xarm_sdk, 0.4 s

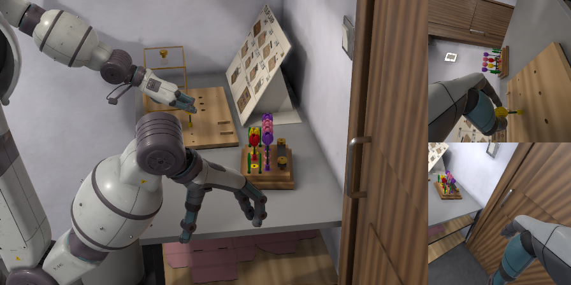R 418 -406 258, 0 0 -100, 100 0 0, 119, tips 21 -13 152, 30 130 154, 6 130 155. L 691 405 86, 75 13 -65, -29 95 -15, 14, tips 21 -33 153, 24 -79 155, 8 -55 93. Base. Camera -42 -1424 1068, 36 80 -49, 90 -42 -3
right.set_servo_cartesian([418.4, -406.4, 257.5, 180.0, 0.0, 90.0])
right.set_gripper_position(850)
right.move_thumb(21.3, -13.5, 151.9)
right.move_index(30.0, 129.6, 153.6)
right.move_middle(5.7, 130.2, 154.5)
left.set_servo_cartesian([690.8, 405.3, 86.2, -167.3, 48.1, -153.6])
left.set_gripper_position(97)
left.move_thumb(21.2, -32.8, 153.4)
left.move_index(23.6, -78.9, 155.3)
left.move_middle(8.3, -54.6, 92.7)
base.move(0.0, 0.0, 0.0)

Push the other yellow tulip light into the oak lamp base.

right.set_servo_cartesian([418.4, -406.3, 257.4, 180.0, 0.0, 90.0])
left.set_servo_cartesian([688.8, 403.8, 102.8, -167.3, 48.1, -153.6])
left.set_gripper_position(0)
left.move_thumb(22.2, -42.7, 151.3)
left.move_index(24.6, -68.6, 152.5)
left.move_middle(8.4, -54.7, 86.5)
base.move(0.1, 0.2, 0.0)
